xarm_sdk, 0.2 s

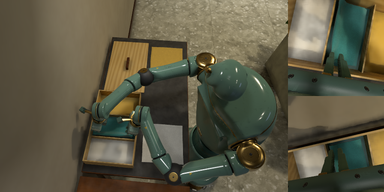R 721 -127 885, 29 -10 -95, -33 -95 0, 11. L 556 -71 887, 35 -12 -93, -33 -94 0, 11. Base. Camera 574 370 1958, -12 -50 -86, -97 23 0
right.set_servo_cartesian([721.1, -127.2, 885.4, 180.0, -17.7, -19.0])
right.set_gripper_position(83)
left.set_servo_cartesian([556.3, -70.6, 886.9, -180.0, -21.9, -19.2])
left.set_gripper_position(86)
base.move(0.0, 0.0, 0.0)

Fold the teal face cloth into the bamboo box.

right.set_servo_cartesian([725.7, -124.0, 868.6, 180.0, -17.7, -18.9])
right.set_gripper_position(60)
left.set_servo_cartesian([556.5, -66.4, 869.2, -180.1, -21.9, -19.1])
left.set_gripper_position(63)
base.move(0.1, 0.1, 0.0)
